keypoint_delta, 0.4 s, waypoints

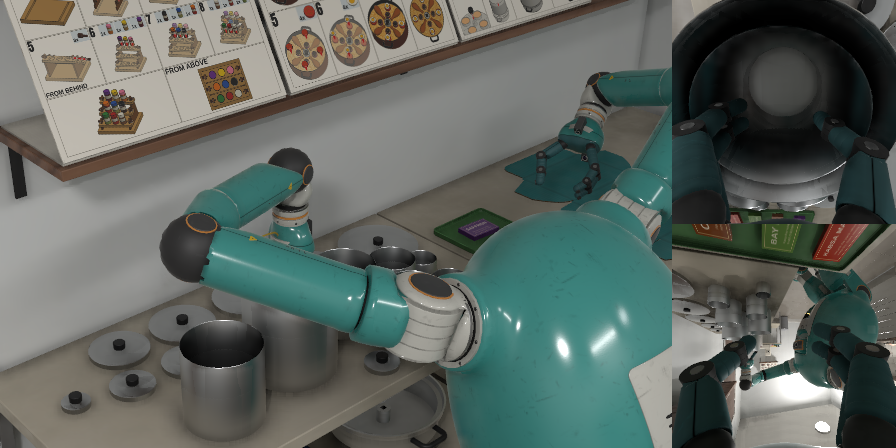R 452 922 1907, -44 58 -69, 85 1 -53, 62, tips 0 -40 145, 12 39 147, -12 39 147. L -62 970 1558, 0 100 0, -68 0 74, 73, tips 0 42 146, 12 -48 146, -12 -48 146. Base. Camera 1110, 1 47 88, 100 -1 0

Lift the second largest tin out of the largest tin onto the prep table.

R500500500504500497496500502t500500500m500500500 L500506500493500508507500492t500511500i500491500m500491500 B500500500
